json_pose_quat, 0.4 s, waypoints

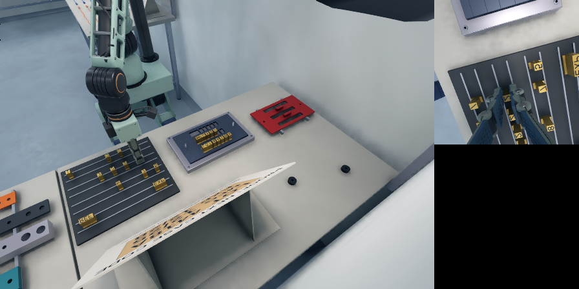R 405 -110 34, 0 -1 -100, 100 0 0, 13. Base. Camera 920 -140 618, -54 36 -76, 54 84 1
{"arm": {"position": [0.405, -0.110, 0.034], "rotation": [0.003, 0.707, 0.707, -0.001], "gripper": 0.013}, "base": [0.000, 0.000, 0.000]}

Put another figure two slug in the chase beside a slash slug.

{"arm": {"position": [0.407, -0.094, 0.080], "rotation": [0.003, 0.707, 0.707, 0.000], "gripper": 0.011}}
